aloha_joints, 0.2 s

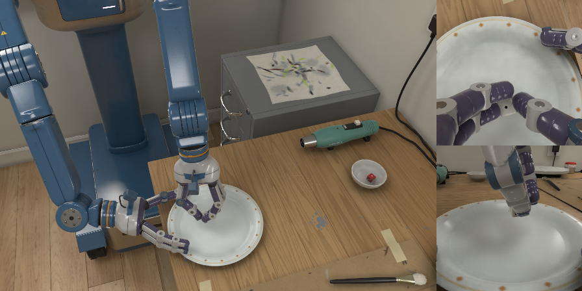R joints 80 -10 43 104 -67 -59, 667 97 32, 26 96 -15, 97 -25 8, 126, tips 0 -75 146, 12 74 147, -12 74 147. L joints 118 -12 76 3 -22 78, 691 140 65, 33 1 -94, -33 -94 -12, 4, tips 0 11 144, 12 -4 143, -12 -15 146. Torso joints 680. Camera 1182 30 823, -65 19 -73, 28 96 0
[2.062, -0.205, 1.332, 0.057, -0.375, 1.363, 0.03, 0.000, 0.011, 0.144, 0.012, -0.004, 0.143, -0.012, -0.015, 0.146, 1.405, -0.172, 0.750, 1.823, -1.174, -1.034, 1.00, 0.000, -0.075, 0.146, 0.012, 0.074, 0.147, -0.012, 0.074, 0.147, 0.680]

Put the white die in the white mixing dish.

[2.060, -0.204, 1.328, 0.054, -0.379, 1.364, 0.00, 0.000, 0.004, 0.141, 0.012, -0.005, 0.143, -0.012, -0.004, 0.143, 1.398, -0.171, 0.744, 1.820, -1.168, -1.037, 1.00, 0.000, -0.074, 0.146, 0.012, 0.074, 0.147, -0.012, 0.074, 0.146, 0.680]
